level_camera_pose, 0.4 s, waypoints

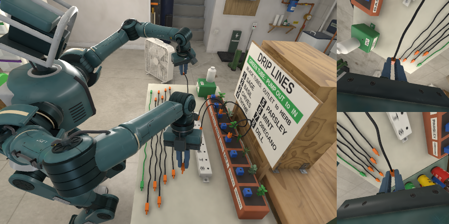R 77 506 355, 10 95 -29, 94 -19 -27, 11. L 104 450 885, 12 95 29, -94 20 -28, 11. Base. Camera 1435, 4 64 77, 100 -6 0
R519627339510595471594481473011 L526612471512595529406520472011 B500500500

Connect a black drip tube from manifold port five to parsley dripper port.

R531607340529596497580474446000 L550598449530595505422528444000
